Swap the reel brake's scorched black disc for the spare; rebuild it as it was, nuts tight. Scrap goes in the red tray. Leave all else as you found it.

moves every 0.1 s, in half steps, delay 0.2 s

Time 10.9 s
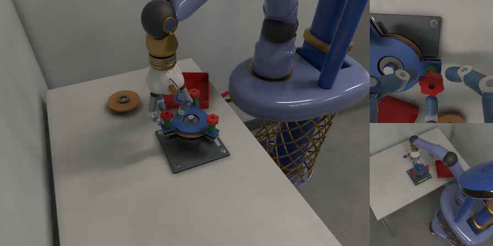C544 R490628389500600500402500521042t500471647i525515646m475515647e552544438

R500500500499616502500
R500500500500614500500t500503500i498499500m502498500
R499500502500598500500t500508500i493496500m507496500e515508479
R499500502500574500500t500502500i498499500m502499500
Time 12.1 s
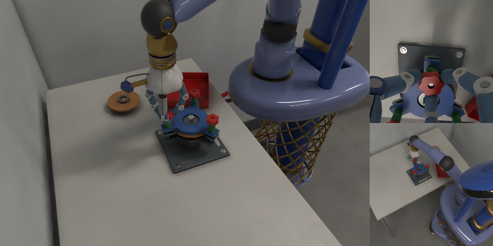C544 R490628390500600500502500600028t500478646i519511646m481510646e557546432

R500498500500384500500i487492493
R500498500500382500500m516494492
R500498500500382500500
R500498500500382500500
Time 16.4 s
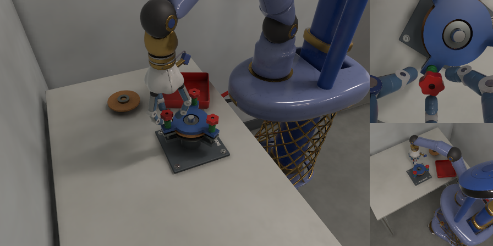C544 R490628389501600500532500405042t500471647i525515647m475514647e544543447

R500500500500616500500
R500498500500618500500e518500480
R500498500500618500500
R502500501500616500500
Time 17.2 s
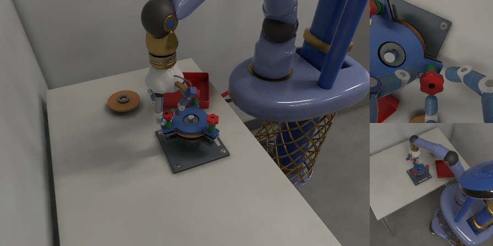C544 R490627390500600500401500488042t500471647i525515647m475514647e551543440

R500500500500616500500
R500500500500616500500
R500500500500618500500
R500500500500614500500t500503500i497498500m503498500e520508477
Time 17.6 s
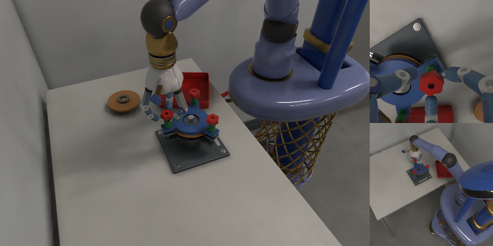C544 R490628390500600500429500570042t500471647i525515647m475514647e553544437

R500500500500596500500t500509500i492495500m505497500
R500498500500574500500t500506500i495497500m505497500
R500500500502542501500t500506500i495497500m505497500
R500500500502514501500t500501500i496498500m505497500
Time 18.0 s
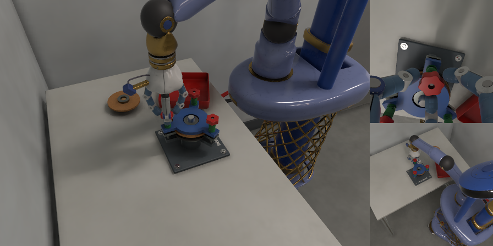C544 R490628390500600500499500600032t500477647i521512647m478512647e557546432

Rt500504498i496498498m504498498
R499500502500494500500t500508496i490495495m509495495
R500500500500470500500t500513494i485492492m513492492
R500498500500440500500i485491492m515491492
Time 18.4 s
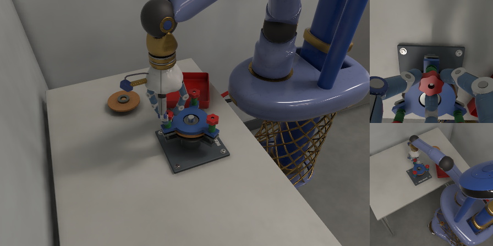C544 R490628390500600501511499599028t500478647i519511647m481511647e557546431

R501498502500412500500t500512495
R502498501498392499500t500513495i485490492m516491492
R500498500498384499500t500514494
R500498500500382500500
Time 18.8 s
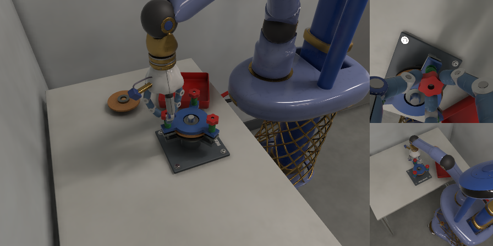C544 R490628390500600500460499592026t500479646i518510646m481511646e556545433

R500498500500382500500t500513494
R499498502500384500500
R499498502500384500500
R500498500500382500500
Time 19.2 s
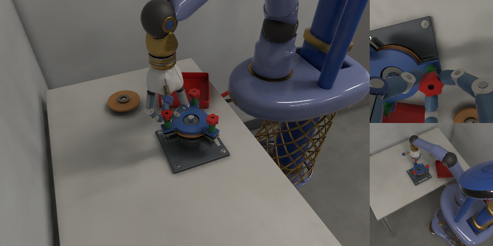C544 R490628389500600500403500526026t500479646i517510646m482511646e552544438

R500498500500382500500
R500498500500382500500
R499498502500384500500
R499498502500382500500
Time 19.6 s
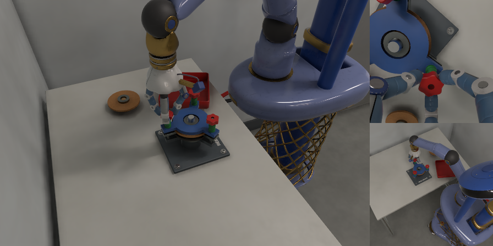C544 R490628389500600500419499441026t500479646i517510646m481511646e549543441

R500498500500382500500
R500498500500384500500e489502507
R500498500500384500500
R500498500500382500500
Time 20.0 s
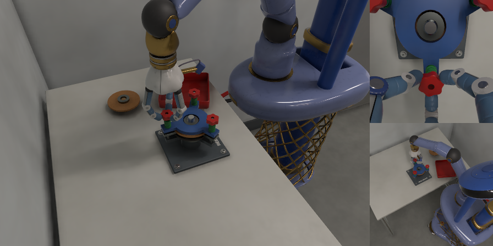C544 R490628389500600499495499400026t500479646i518510646m482511646e546543445

R500498500500382500500
R500498500500382500500
R500498500500382500500
R500498500500382500500
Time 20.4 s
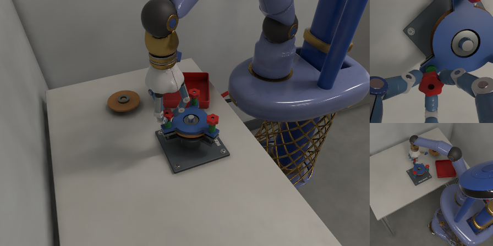C544 R490628390500600500575500433026t500479646i518510646m482511646e544543447

R500498500500384500500
R500498500500386500500
R500498500500402500500
R500498500500426500500m515490492
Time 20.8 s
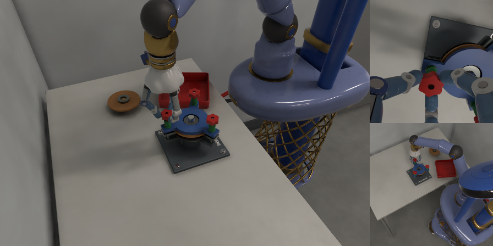C544 R490628390500600500599500516026t500479646i517510646m482511646e540544451

R500498500500458500500
hold
hold
hold
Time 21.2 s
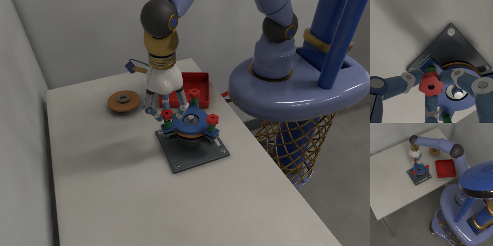C544 R490627390500600501581499559026t500479646i517510646m481511646e537545452

Rt500507497i492495496m508495496
Rt500501500i499500500m501500500
Rt500499500i501500500m499500500
R500498500500504500500t500498500i501501500m499501500
R500500500500530500500t500498500i502501500m498501500
R500500500500560500500t500498500m498501500
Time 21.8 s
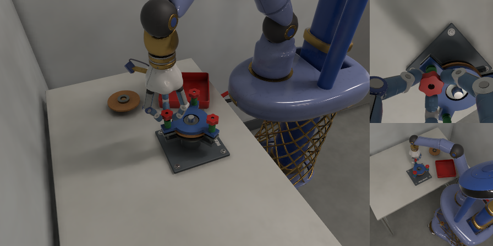C544 R490627390500600501581500558030t500477647i519511647m480512647e537545453

R502500501500588500500t500495500i505503500m495502500
R500500500500608500500m496502500
R500498500500614500500
R500498500500616500500i502501500e522494482
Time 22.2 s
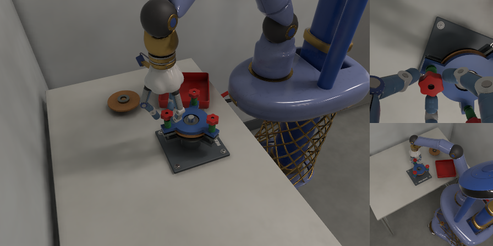C544 R490627390500600500600499509037t500473647i522513647m477514647e539544451

R500500500500618500500
R501500498500618500500
R500500500500618500500
R500500500500616500500
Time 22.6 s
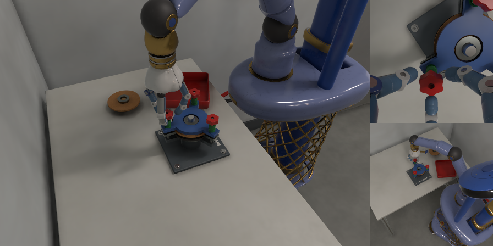C544 R490627389500600500570499429042t500472647i525515647m475515647e543543448

R499500502502616501500
R499500502500616500500
R502498501500618500500
R502498501500618500500
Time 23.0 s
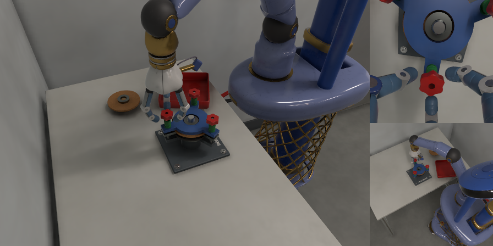C544 R490628389500600500489500401042t500472647i525515647m475515647e546543445

R500500500500616500500
R500500500500616500500
R500500500500618500500
R500500500500618500500
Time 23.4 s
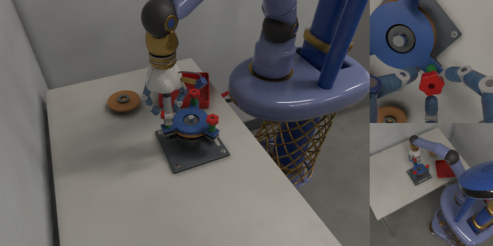C544 R490627389500600500416500447042t500472647i525515647m475515647e549543442

R500500500500616500500
R500500500500616500500
R499500502500616500500e519504479
R500498500499618502500
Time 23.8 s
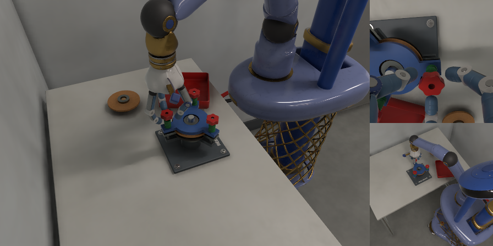C544 R490627390500600500405500532042t500472647i525515647m475515647e552544438

R500498500499618502500
R500500500500614500500t500503500i497498500m503498500
R500500500500596500500t500509500i492495500m508496500
R500500500500574500500t500502499i497498499m503498499
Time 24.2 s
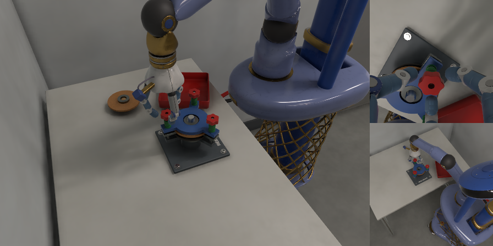C544 R490627390500600500466500594042t500472647i525515647m475515647e556545434

R500500500500542500500t500506498i492495497m508495497
R500500500t500504500i499500500m503498500
Rt500503501i501501501m499501501
R501500502500494500500t500501499i495497498m504497498
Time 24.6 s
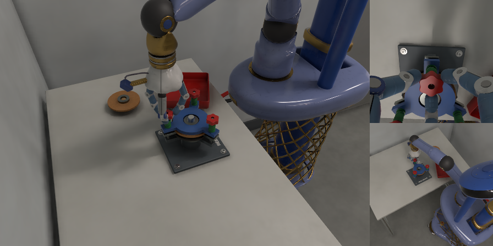C544 R490627390500600500511500599029t500478646i520511646m481511646e557546432

R499500502500470500500t500505497i489493495m509494495
R499500502500442500500i489494495
R500500500500412500500t500507497i490494495m510496496
R502498501500392500500t500508497i490493495m511496496
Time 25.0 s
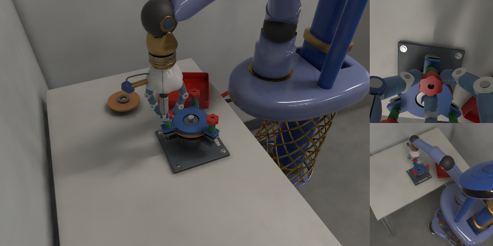C544 R490627390500600500495500600028t500478646i518511646m481510646e557546432

R502498501500384500500t500509496i488492494m513495495
R500498500500382500500t500510496i486491493m514494494
R500498500500382500500t500511495i485491492m514494493
R500498500500384500500
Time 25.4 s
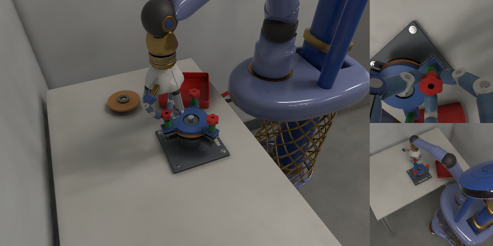C544 R490627390500600500424500565027t500478646i519511646m482510646e554544436

R500498500500384500500
R500498500500382500500i486490492
R502498501500382500500
R502498501501384498500e491500510
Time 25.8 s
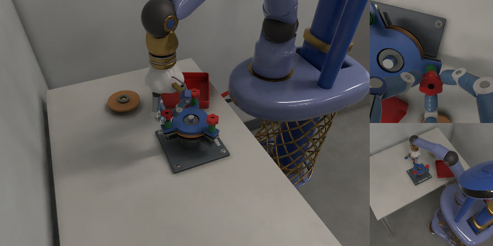C544 R490627389499600500402499482026t500479646i518511646m482510646e551543440

R502498501501384498500
R500498500500382500500
R499498502500382500500
R499498502500382500500
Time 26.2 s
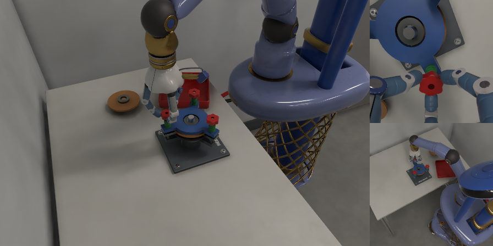C544 R490627389500600500452500412026t500479645i518511646m482510646e548543442

R499498502500382500500
R499498502500384500500
R500498500500384500500
R500498500500382500500
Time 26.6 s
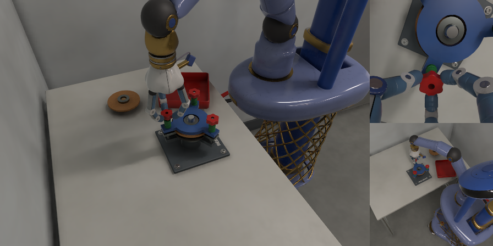C544 R490627389500600500539500408026t500479645i518511646m482510645e545543446

R499498502500382500500
R499498502500384500500
R500498500500384500500
R500498500500386500500
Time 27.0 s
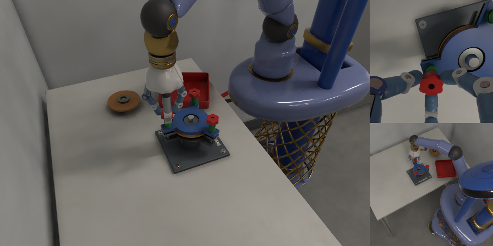C544 R490627390500600500596500472026t500479645i518511646m482510645e541543449

R500498500500402500500
R499498502500424500500e496500507
R499498502498458499500
Ri487489492m515495493
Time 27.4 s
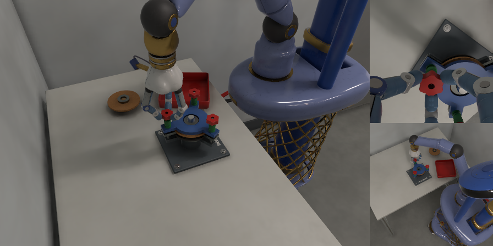C544 R490627390500600501588499548026t500479645i518511646m482510645e538544452

R500498500500498500500
hold
Rt500507497i489492495m511496495
Rt500502499i496497499m503498499
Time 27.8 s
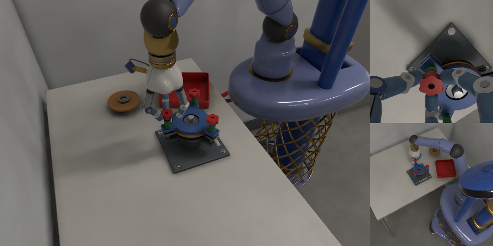C544 R490627390500600500581499559026t500479645i519510646m483511645e538544452

Rt500499500i500501500m499500500
Rt500499500i501501500m499500500
R500500500500506500500t500498500m498501500
R500500500500530500500t500498500i502501500
R500500500500558500500t500497500i503502500m497502500
R500500500500588500500m497502500
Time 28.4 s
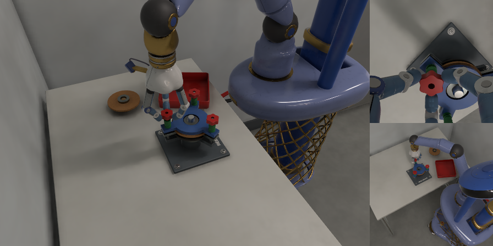C544 R490627390500600500584500554031t500476646i521512646m480512646e538544452

R500500500500608500500t500498500i503501500m497502500
R499498502500616500500t500498500i502501500m497501500
R499498502500616500500t500498501
R502500501500616500500i501501500
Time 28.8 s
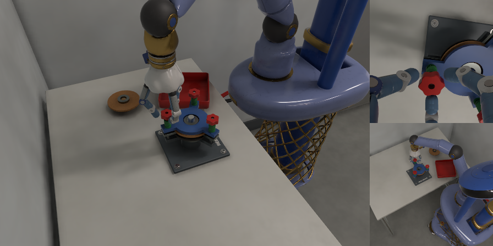C544 R490627390500600500599500488038t500473646i524513646m477514646e540544450

R502500501500616500500
R500500500502618501500t500499500m499500501
R500500500500618500500
R500500500500616500500
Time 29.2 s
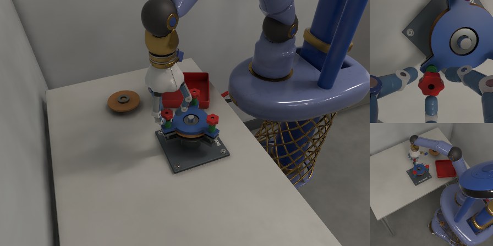C544 R490627390500600500553500415041t500472647i525514646m475514646e544543448

R500498500500616500500
R500498500500618500500
R500500500500618500500e518502480
R500500500500616500500
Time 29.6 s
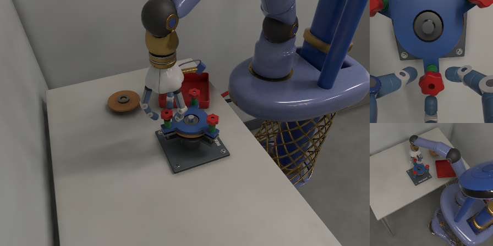C544 R490627389500600500467500405042t500471647i525514646m474514647e547543444

R500500500500616500500
R499500502500618500500
R500500500500616500500
R501500498500616500500
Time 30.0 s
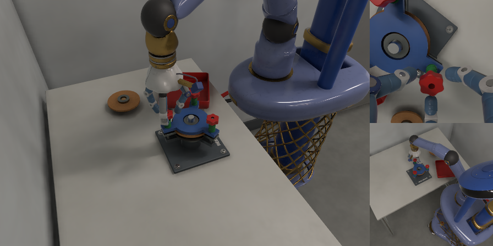C544 R490627390500600500406500466042t500471647i525514646m474514647e550543441

R500500500500614500500t500503500i498499500m503499500
R500498500499596502500t500508500i493496500m508496500
R500498500499574502500t500502500i498499500m503499499
R500500500500542500500t500505498i493496497m508496497
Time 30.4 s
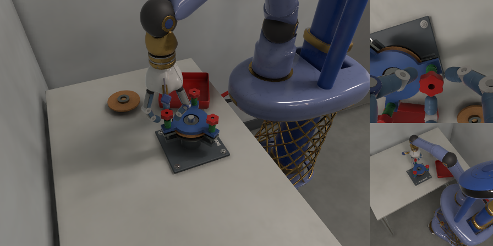C544 R490627390500600500413500549040t500472647i524514646m476514647e552544437

R499500502t500504500i497498500m504498500
R499500502500502500500m499500501
R502498501500494500500t500501500i499499500m502499499
R500500500500470500500t500505497i492496496m509495495
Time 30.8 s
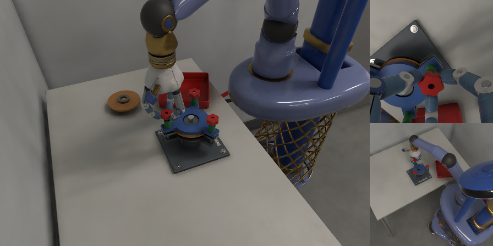C544 R490627390500600500429500570029t500477647i520511646m481511647e554544436

R499500502500440500500t500509495i487493493m514492493
R500500500500412500500t500507496i491494495m510495495
R500498500500392500500t500507497i491493495m510496495
R500498500500384500500t500508497i489492495m512495495
